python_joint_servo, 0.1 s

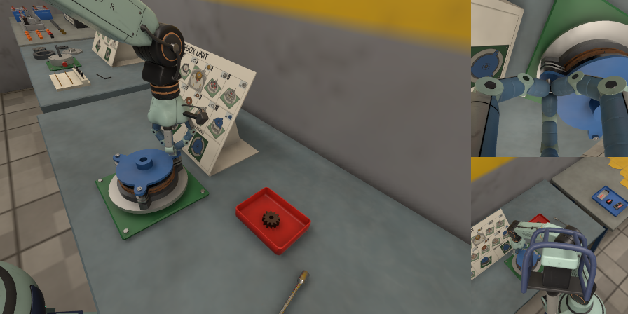R joints -31 13 105 -7 53 -159, 376 228 94, 0 0 -100, -97 -25 0, 4, tips 0 -9 133, 10 5 133, -10 5 133. Torso joints 198. Base. Camera 350 -281 465, 28 73 -62, 94 -33 3
arm.servo_j([-0.544, 0.225, 1.839, -0.119, 0.928, -2.782])
arm.gripper.move(0.004)
arm.move_thumb(0.000, -0.009, 0.133)
arm.move_index(0.010, 0.005, 0.133)
arm.move_middle(-0.010, 0.005, 0.133)
torso.move(0.198)
base.move(0.000, 0.000, 0.000)

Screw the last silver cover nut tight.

arm.servo_j([-0.539, 0.223, 1.845, -0.114, 0.916, -2.868])
arm.gripper.move(0.000)
arm.move_thumb(0.000, -0.006, 0.131)
arm.move_index(0.005, 0.003, 0.130)
arm.move_middle(-0.005, 0.003, 0.130)
